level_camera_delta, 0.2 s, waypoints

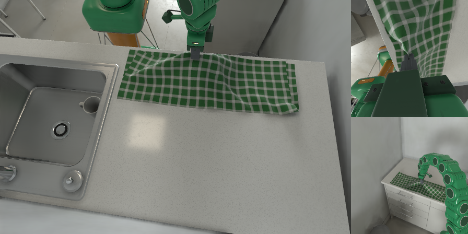R 42 551 432, 0 100 -1, -13 -1 -99, 2. Camera 1564, -4 93 35, 100 5 0

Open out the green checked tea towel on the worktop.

R498489487
